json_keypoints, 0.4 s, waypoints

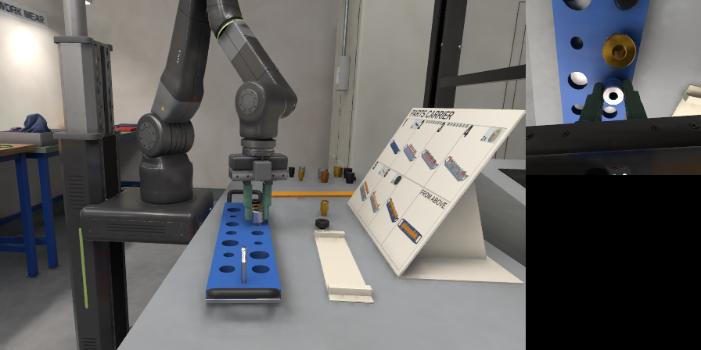R 334 -266 45, 0 0 -100, 95 30 0, 25. Base. Camera 380 -954 264, -5 98 -20, 100 6 2
{"arm": {"points": [334.6, -265.4, 165.3, 313.0, -272.7, 45.4, 355.5, -259.2, 45.2]}, "base": [0.0, 0.0, 0.000]}

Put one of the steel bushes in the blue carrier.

{"arm": {"points": [334.6, -265.0, 159.8, 324.7, -268.6, 39.9, 343.8, -262.6, 39.8]}, "base": [0.0, 0.1, 0.000]}
